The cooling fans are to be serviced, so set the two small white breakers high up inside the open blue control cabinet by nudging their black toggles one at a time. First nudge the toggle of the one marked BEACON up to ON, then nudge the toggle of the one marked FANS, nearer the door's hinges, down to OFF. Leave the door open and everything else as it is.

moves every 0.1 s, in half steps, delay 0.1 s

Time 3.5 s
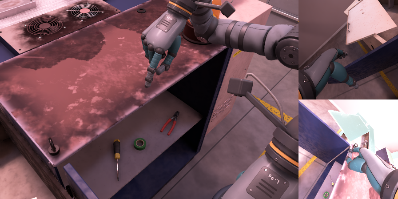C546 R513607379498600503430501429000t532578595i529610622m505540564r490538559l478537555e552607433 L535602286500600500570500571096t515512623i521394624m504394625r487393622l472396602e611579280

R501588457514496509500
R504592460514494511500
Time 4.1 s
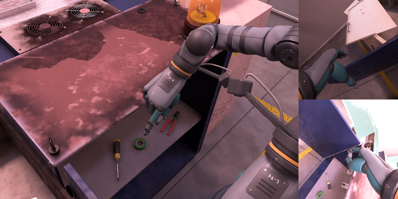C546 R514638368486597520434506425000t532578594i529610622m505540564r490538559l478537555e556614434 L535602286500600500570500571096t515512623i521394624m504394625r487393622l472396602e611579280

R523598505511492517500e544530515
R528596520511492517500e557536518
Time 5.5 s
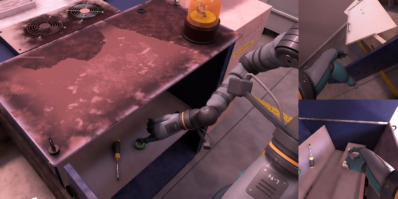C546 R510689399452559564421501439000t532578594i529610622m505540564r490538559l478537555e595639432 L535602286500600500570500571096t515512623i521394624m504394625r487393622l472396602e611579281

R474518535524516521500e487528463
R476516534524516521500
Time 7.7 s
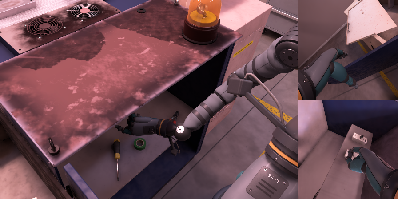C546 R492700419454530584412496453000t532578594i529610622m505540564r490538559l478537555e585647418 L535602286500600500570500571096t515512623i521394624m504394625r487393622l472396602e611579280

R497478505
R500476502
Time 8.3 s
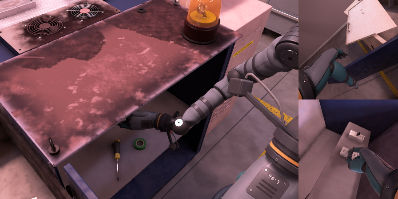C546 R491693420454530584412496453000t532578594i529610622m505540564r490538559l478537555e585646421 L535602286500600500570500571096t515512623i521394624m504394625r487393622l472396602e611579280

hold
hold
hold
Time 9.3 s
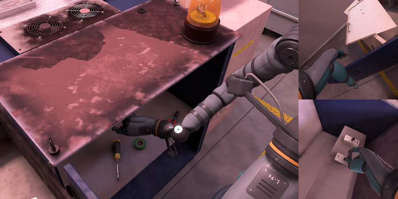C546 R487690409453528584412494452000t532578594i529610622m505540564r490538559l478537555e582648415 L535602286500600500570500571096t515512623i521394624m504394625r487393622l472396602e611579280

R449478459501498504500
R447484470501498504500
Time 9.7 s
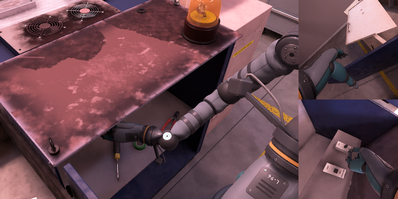C546 R476685400451525583413492451000t532578594i529610622m505540564r490538559l478537555e573649406 L535602286500600500570500571096t515512623i521394624m504394625r487393622l472396602e611579280

R476510497
R490516498
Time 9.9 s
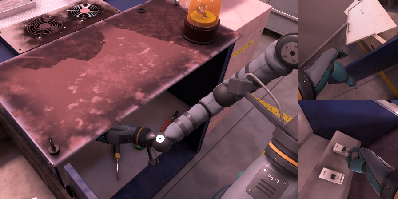C546 R471685399450524583413491451000t532578594i529610622m505540564r490538559l478537555e569648403 L535602286500600500570500571096t515512623i521394624m504394625r487393622l472396602e611579280

R498518500
R502518500
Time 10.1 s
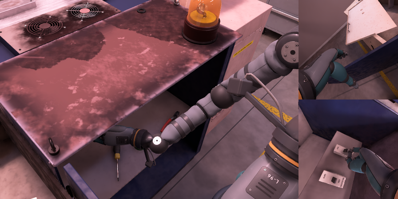C546 R469687399450524583413491451000t532578594i528610622m505540564r490538559l478537555e568648401 L535602286500600500570500571096t515512623i521394624m504394625r487393622l472396602e611579280

R504522501
R504520501i502500500
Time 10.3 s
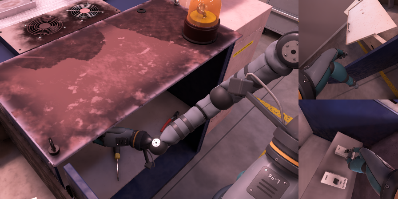C546 R469689398450524583414490451000t532578594i527610622m505540564r490538559l478537555e567648400 L535602286500600500570500571096t515512623i521394624m504394625r487393622l472396602e611579280

hold
R504500499
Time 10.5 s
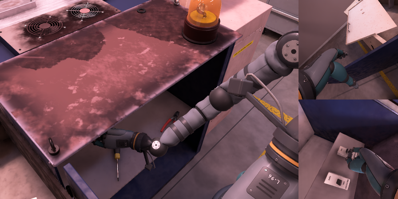C546 R469692399450524583414490451000t532578594i528610622m505540564r490538559l478537555e566648398 L535602286500600500570500571096t515512623i521394624m504394625r487393622l472396602e611579280

hold
R504498501
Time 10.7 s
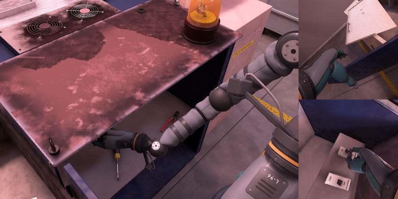C546 R469692398450524583414490451000t532578594i529610622m505540564r490538559l478537555e566648398 L535602286500600500570500571096t515512623i521394624m504394625r487393622l472396602e611579280

R504498499
R517496485
R535494469
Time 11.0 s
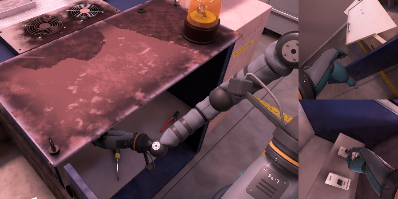C546 R469692398450524583414490450000t532578594i529610622m505540564r490538559l478537555e566648398 L535602286500600500570500571096t515512623i521394624m504394625r487393622l472396602e611579280

R547496451
R554502440
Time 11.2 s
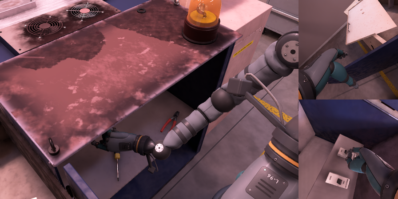C546 R473692395450524583414491450000t532578594i529610622m505540564r490538559l478537555e569649398 L535602286500600500570500571096t515512623i521394624m504394625r487393622l472396602e611579280

R557508432
R560512431
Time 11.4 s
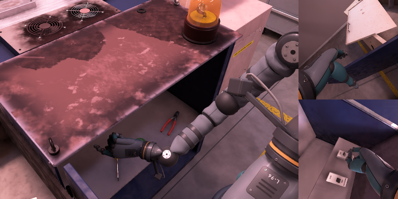C546 R479692388450524583414490450000t532578594i529610622m505540564r490538559l478537555e573651396 L535602286500600500570500571096t515512623i521394624m504394625r487393622l472396602e611579280

R560512429
R555512432
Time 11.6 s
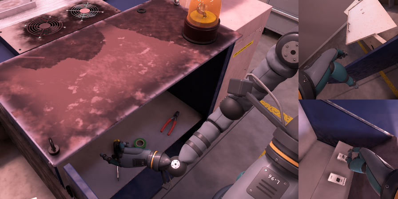C546 R485694380450524583414491450000t532578594i529610622m505540564r490538559l478537555e576653392 L535602286500600500570500571096t515512623i521394624m504394625r487393622l472396602e611579280

R547510444
R535506460
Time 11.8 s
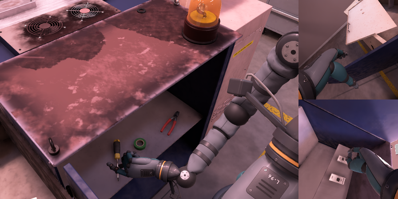C546 R491696373450524583414490451000t532578594i529610622m505540564r490538559l478537555e579654388 L535602286500600500570500571096t515512623i521394624m504394625r487393622l472396602e611579280

R519504479
hold
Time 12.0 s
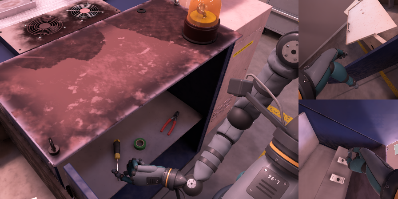C546 R495696368450524583414490451000t532578594i529610622m505540564r490538559l478537555e580654385 L535602286500600500570500571096t515512623i521394624m504394625r487393622l472396602e611579281

R502498500
hold
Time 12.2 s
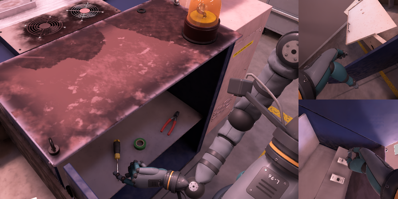C546 R496697367450524583414490451000t532578594i529610622m505540564r490538559l478537555e580654384 L535602286500600500570500571096t515512623i521394624m504394625r487393622l472396602e611579281

hold
hold
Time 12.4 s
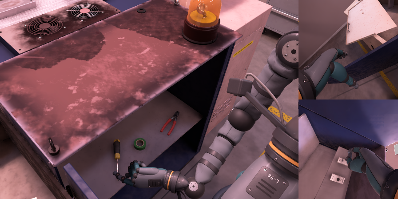C546 R496697367450524583414490451000t532578594i529610622m505540564r490538559l478537555e580654384 L535602286500600500570500571096t515512623i521394624m504394625r487393622l472396602e611579281

hold
hold
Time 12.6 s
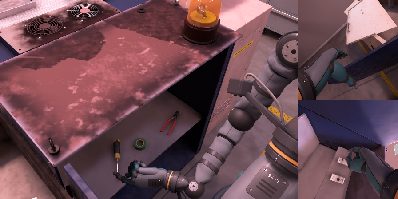C546 R496697367450524583414491451000t532578594i529610622m505540564r490538559l478537555e580654384 L535602286500600500570500571096t515512623i521394624m504394625r487393622l472396602e611579281

hold
hold
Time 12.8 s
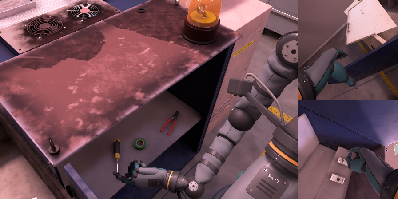C546 R496697367450524583414491451000t532578594i529610622m505540564r490538559l478537555e580654384 L535602286500600500570500571096t515512623i521394624m504394625r487393622l472396602e611579281

done
